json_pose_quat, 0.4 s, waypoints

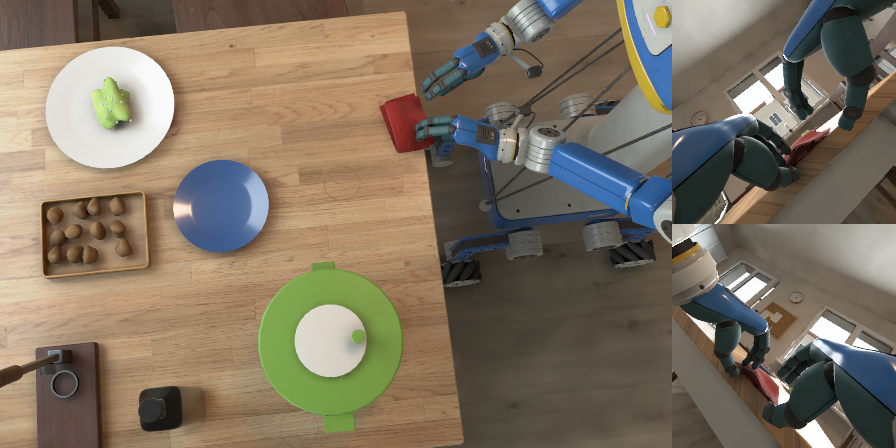R 364 -61 778, 70 32 -64, 58 28 77, 44, tips 15 17 124, 21 76 126, 4 76 125. L 390 18 758, 75 -19 -64, -62 16 -77, 18, tips 16 -35 125, 21 -72 125, 3 -62 126. Base. Camera 620 470 2160, -2 -21 -98, -99 11 0
{"right": {"position": [0.364, -0.061, 0.778], "rotation": [0.230, 0.485, 0.766, 0.355], "gripper": 0.044, "thumb": [0.015, 0.017, 0.124], "index": [0.021, 0.076, 0.126], "middle": [0.004, 0.076, 0.125]}, "left": {"position": [0.390, 0.018, 0.758], "rotation": [0.261, -0.556, 0.714, -0.336], "gripper": 0.018, "thumb": [0.016, -0.035, 0.125], "index": [0.021, -0.072, 0.125], "middle": [0.003, -0.062, 0.126]}, "base": [0.000, 0.000, 0.000]}

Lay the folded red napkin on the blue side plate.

{"right": {"position": [0.365, -0.061, 0.778], "rotation": [0.229, 0.485, 0.764, 0.358], "thumb": [0.016, 0.017, 0.125], "middle": [0.004, 0.076, 0.126]}, "left": {"position": [0.390, 0.018, 0.762], "rotation": [0.260, -0.556, 0.715, -0.335], "gripper": 0.000, "thumb": [0.016, -0.043, 0.124], "index": [0.021, -0.071, 0.125], "middle": [0.004, -0.061, 0.125]}}
